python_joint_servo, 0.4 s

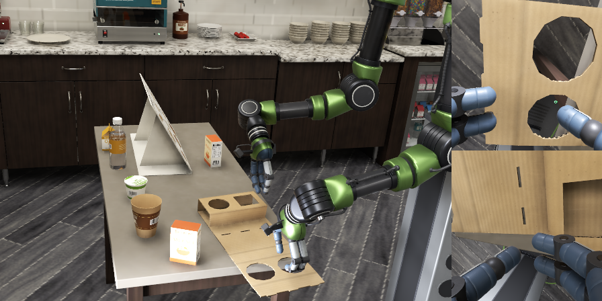R joints 2 -1 82 57 -101 72, 407 -94 113, -9 33 -94, 29 -89 -35, 10, tips 0 -14 145, 12 13 146, -12 14 146. L joints 12 -12 89 45 -77 85, 387 199 57, 2 -6 -100, 30 -95 6, 49, tips 0 34 131, 12 -33 132, -12 -32 131. Torso joints 822. Base. Camera 670 1296 811, -9 -92 -38, -100 7 6
right.servo_j([0.028, -0.010, 1.424, 0.993, -1.769, 1.254])
right.gripper.move(0.010)
right.move_thumb(0.000, -0.014, 0.145)
right.move_index(0.012, 0.013, 0.146)
right.move_middle(-0.012, 0.014, 0.146)
left.servo_j([0.211, -0.204, 1.546, 0.786, -1.338, 1.479])
left.gripper.move(0.049)
left.move_thumb(0.000, 0.034, 0.131)
left.move_index(0.012, -0.033, 0.132)
left.move_middle(-0.012, -0.032, 0.131)
torso.move(0.822)
base.move(0.000, 0.000, 0.000)

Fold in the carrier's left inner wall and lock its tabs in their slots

right.servo_j([0.043, 0.000, 1.414, 0.985, -1.787, 1.247])
right.gripper.move(0.013)
right.move_thumb(0.000, -0.016, 0.146)
right.move_index(0.012, 0.015, 0.146)
right.move_middle(-0.012, 0.014, 0.147)
left.gripper.move(0.042)
left.move_thumb(0.000, 0.030, 0.130)
left.move_index(0.012, -0.030, 0.131)
left.move_middle(-0.012, -0.030, 0.131)
